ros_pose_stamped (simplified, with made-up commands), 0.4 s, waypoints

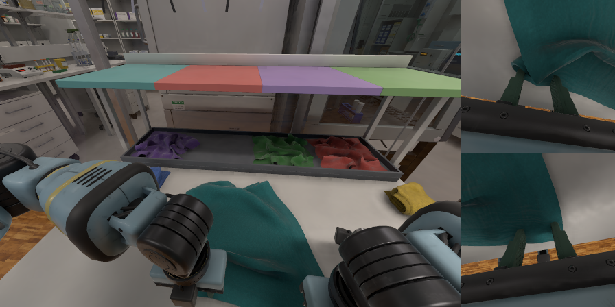R 314 -148 816, 0 1 -100, 1 -100 -1, 40. L 336 84 815, 0 -1 -100, 0 -100 1, 41. Base. Head 6 35. Camera 231 9 1224, 81 8 -58, 10 -99 0
right_pose: {position: {x: 0.3137, y: -0.1482, z: 0.8156}, orientation: {x: -1.000, y: -0.004, z: 0.002, w: 0.003}}
right_gripper: {position: 0.0402}
left_pose: {position: {x: 0.3364, y: 0.0839, z: 0.8153}, orientation: {x: 1.000, y: 0.001, z: 0.000, w: 0.003}}
left_gripper: {position: 0.0406}
base: {forward: 0.0000, left: 0.0000, turn_left: 0.000}
head: {pan: 0.101, tilt: 0.618}

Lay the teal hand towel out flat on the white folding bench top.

right_pose: {position: {x: 0.3139, y: -0.1502, z: 0.8216}, orientation: {x: -1.000, y: -0.003, z: -0.001, w: -0.001}}
right_gripper: {position: 0.0652}
left_pose: {position: {x: 0.3382, y: 0.0861, z: 0.8213}, orientation: {x: 1.000, y: 0.002, z: -0.006, w: 0.000}}
left_gripper: {position: 0.0646}
base: {forward: 0.0001, left: 0.0002, turn_left: 0.000}
